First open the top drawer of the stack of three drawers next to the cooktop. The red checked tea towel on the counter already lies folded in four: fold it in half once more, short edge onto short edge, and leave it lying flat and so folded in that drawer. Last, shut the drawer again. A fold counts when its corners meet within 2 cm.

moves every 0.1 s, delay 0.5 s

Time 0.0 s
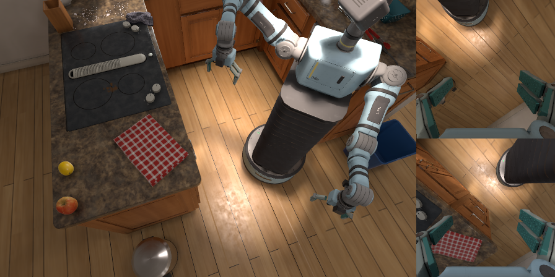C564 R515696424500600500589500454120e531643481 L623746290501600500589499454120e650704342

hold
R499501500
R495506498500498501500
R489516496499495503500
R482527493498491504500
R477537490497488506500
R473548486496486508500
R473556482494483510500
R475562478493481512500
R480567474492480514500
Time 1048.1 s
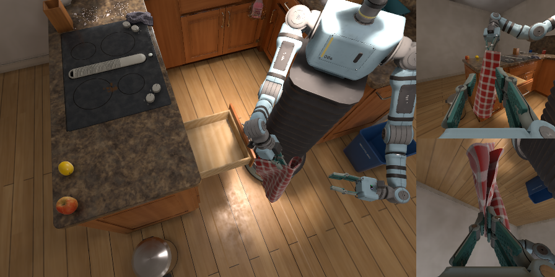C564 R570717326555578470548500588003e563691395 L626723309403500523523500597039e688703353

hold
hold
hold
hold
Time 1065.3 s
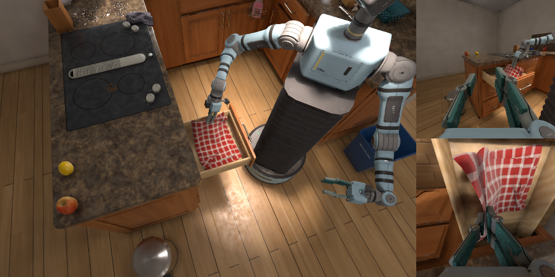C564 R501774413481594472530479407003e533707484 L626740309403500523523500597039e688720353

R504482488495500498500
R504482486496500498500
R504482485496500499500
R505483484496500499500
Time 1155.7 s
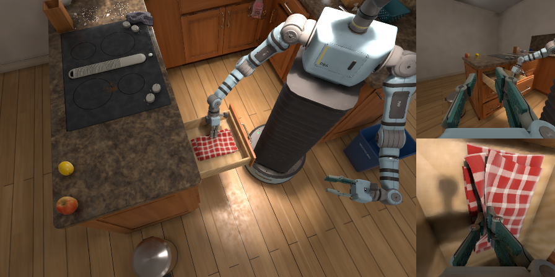C564 R507805406499591459528461412004e547721461 L626732309403500523523500597039e688713353

R500491496498501500500
R500489495497500500500
R500490496496500500500
R499492496
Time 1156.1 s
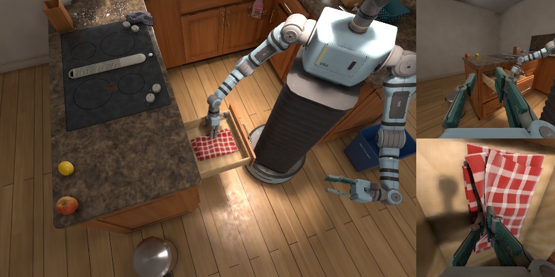C564 R507806406499591460528461412004e547721461 L626732309403500523523500597039e688713353

R498495497498500500500
R496500499499500500500
R497505500500500500500
R498507501501500500500
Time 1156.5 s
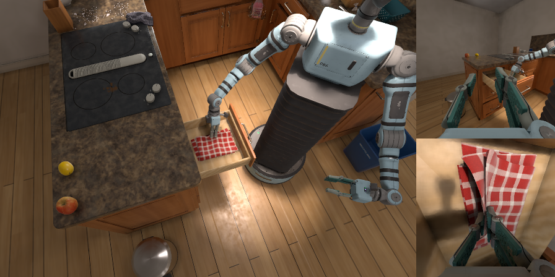C564 R507802404499590457528459413003e547721463 L626732309403500523523500597039e688713353

R499506501
R500506502501500501500
R500506501501500501500
R500506501
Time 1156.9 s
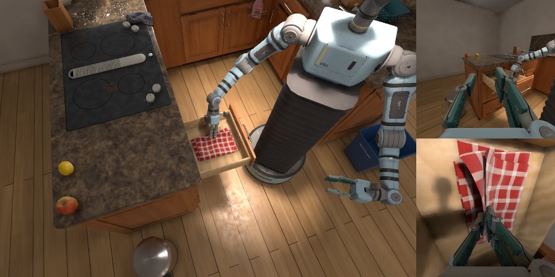C564 R506801404499589455528457414003e546720464 L626732309403500523523500597039e688713353

R500506501
R500505501501500500500
hold
hold
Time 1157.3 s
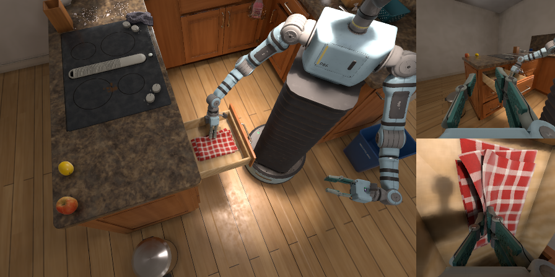C564 R505804404498590456528458414003e547721461 L626732309403500523523500597039e688713353

hold
R500500500500500500526
hold
hold
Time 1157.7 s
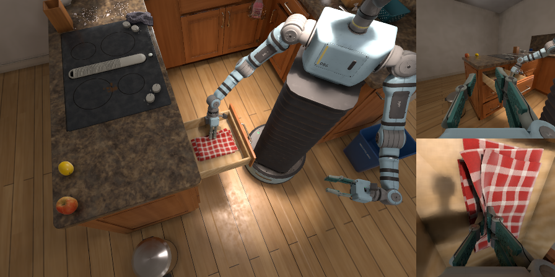C564 R505806404498590456528459413004e547721459 L626732309403500523523500597039e688713353

hold
hold
hold
hold
hold
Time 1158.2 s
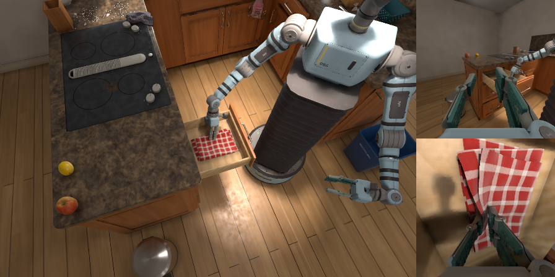C564 R505806404498590457528459413018e547721459 L626732309403500523523500597039e688713353

R500497501502500501516
R499495503503501501500
R499494503503500501500
R499494504504500501500
R499491503504500501500
R499489503505500501500
